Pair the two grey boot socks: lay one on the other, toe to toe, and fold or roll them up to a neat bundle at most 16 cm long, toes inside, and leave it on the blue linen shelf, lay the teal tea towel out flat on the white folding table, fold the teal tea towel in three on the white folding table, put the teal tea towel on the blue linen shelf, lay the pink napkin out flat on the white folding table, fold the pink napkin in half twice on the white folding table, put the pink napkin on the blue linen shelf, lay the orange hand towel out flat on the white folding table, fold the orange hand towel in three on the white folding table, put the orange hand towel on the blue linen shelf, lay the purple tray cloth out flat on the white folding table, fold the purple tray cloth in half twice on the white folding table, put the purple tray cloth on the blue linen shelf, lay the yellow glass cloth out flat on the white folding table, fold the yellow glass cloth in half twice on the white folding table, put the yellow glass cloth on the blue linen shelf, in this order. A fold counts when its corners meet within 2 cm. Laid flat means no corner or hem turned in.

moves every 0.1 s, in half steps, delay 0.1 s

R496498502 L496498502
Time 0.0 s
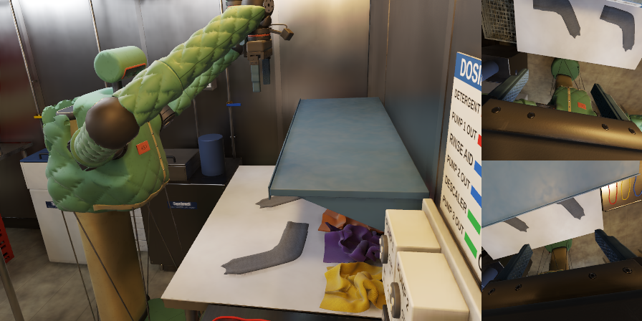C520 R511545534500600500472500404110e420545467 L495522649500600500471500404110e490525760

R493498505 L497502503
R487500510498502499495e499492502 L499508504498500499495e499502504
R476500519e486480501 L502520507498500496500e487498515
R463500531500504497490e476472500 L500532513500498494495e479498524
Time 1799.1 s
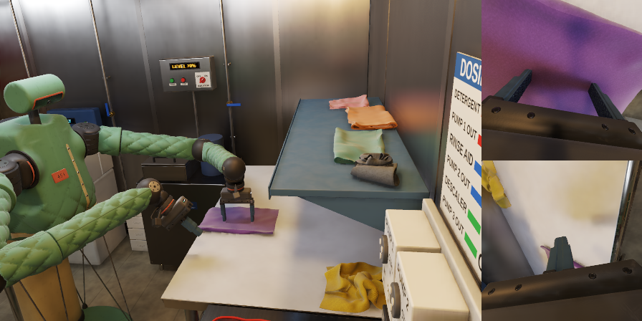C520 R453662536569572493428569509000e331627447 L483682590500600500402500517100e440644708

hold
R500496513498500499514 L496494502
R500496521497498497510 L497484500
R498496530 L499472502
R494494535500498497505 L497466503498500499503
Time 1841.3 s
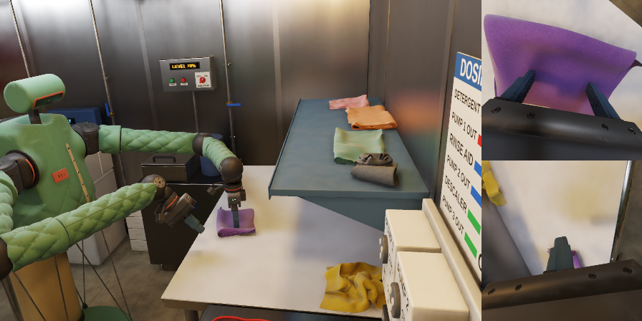C520 R455662541566574492426567509000e337617449 L480680588500600500495500600090e441636707

L499498502
L499500502
L499502502
L497504503
L497504503
L499504502
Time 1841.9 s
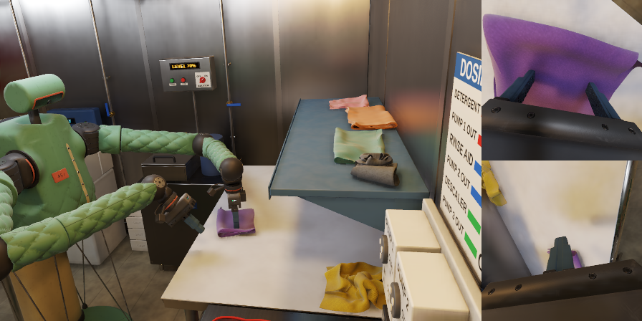C520 R455663541566574492426567509000e337617449 L480681588500600500495500600090e441637707

hold
L497504503
hold
hold
L500504503500496500500
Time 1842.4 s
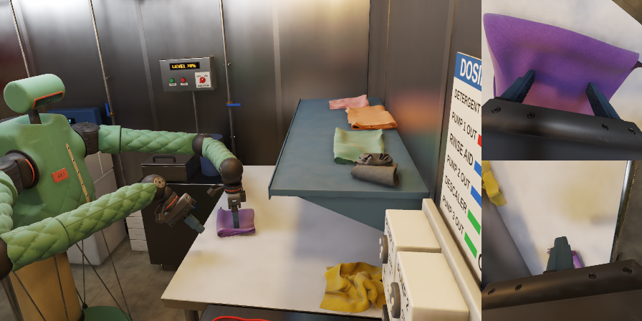C520 R455663541566574492426567509000e337617449 L480681588500600500495500600090e441637707

L500504503500492500500
L499504502500490500500
L499504502500488500500
L500504503500486500500
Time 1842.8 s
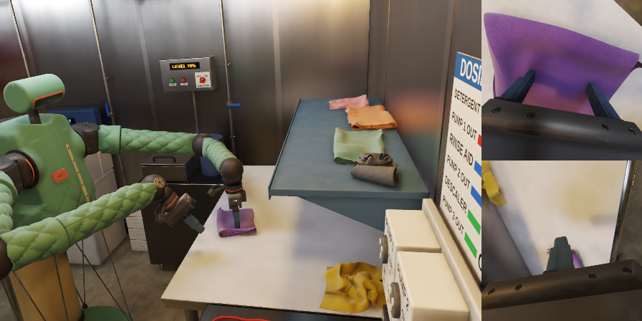C520 R455662541566574492426567509000e337617449 L481681587500600500490500599090e441637707

L500502503500484500500
L500502503500482500500
L499504502500478500500
L499504502500476500500
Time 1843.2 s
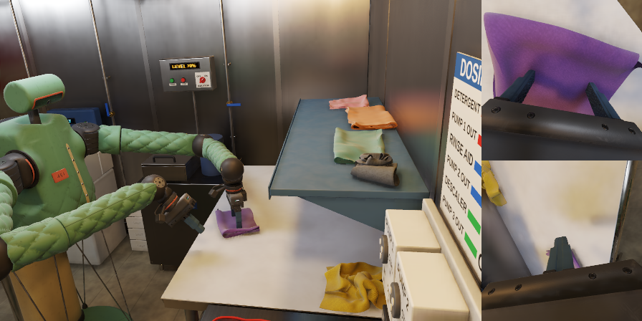C520 R455663541566574492426567509000e337617449 L481681587500600500478500598090e441638707

L502502501500474500500
L502502501500474500500
L502502501500474500500
L502502501500472500500
